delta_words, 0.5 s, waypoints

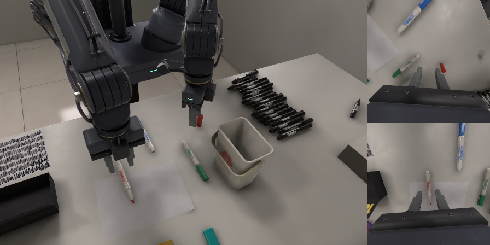R -113 487 316, 0 100 0, 89 0 45, 34. L 66 478 471, 5 100 -5, 31 3 95, 34. Camera 556, 5 73 68, 100 -7 0

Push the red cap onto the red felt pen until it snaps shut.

R right 0 L right 23 up 7 away 40 tipaway 2 ccw 25 tipleft 4
